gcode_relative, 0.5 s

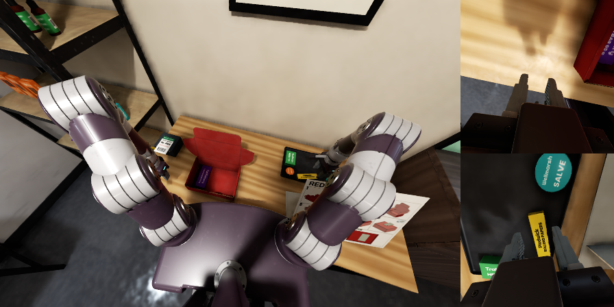R 413 -407 73, 0 0 -100, -99 -14 0, 47. L 267 364 129, 0 1 -100, -12 -99 -1, 30. Base. Camera 10 9 807, 53 7 -85, 12 -99 0

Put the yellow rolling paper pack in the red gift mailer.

T1 G91 G1 X-0.7 Y0.6 Z-47.0 A0.2 B-0.2 C0.0 S47.7
T2 G91 G1 X0.3 Y-0.2 Z0.0
